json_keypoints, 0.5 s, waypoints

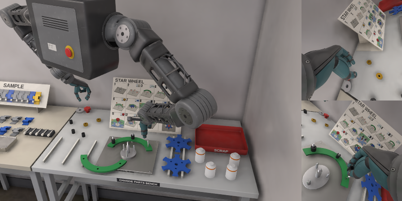R 207 -154 94, 1 3 -100, 78 62 2, 10, tips 15 33 124, 24 56 126, 6 59 126, -11 43 56. L 221 319 141, 0 0 -100, -94 34 0, 25, tips 15 -27 124, 24 -67 126, 7 -67 125, -10 -40 66. Base. Camera -622 -822 860, 70 53 -48, 60 -80 0
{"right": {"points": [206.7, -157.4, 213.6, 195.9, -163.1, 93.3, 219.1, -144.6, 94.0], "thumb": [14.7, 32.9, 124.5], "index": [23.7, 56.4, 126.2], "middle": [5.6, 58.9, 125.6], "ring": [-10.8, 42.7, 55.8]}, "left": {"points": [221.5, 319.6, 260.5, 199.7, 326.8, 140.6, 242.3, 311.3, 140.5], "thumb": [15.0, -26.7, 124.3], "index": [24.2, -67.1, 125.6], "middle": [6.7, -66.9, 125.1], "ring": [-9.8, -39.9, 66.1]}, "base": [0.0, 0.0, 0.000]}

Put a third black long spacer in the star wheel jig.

{"right": {"points": [210.7, -175.9, 210.2, 203.6, -178.7, 90.1, 219.3, -166.3, 90.5], "thumb": [16.7, 44.3, 120.8], "index": [22.2, 50.1, 123.9], "middle": [6.0, 54.0, 123.4], "ring": [-10.8, 42.7, 55.7]}, "left": {"points": [221.4, 320.1, 260.7, 199.5, 327.4, 140.8, 242.1, 312.0, 140.6], "thumb": [15.1, -26.7, 124.3], "index": [24.2, -67.0, 125.6], "middle": [6.6, -67.6, 125.2], "ring": [-9.8, -39.8, 65.3]}, "base": [-0.1, 0.1, 0.000]}
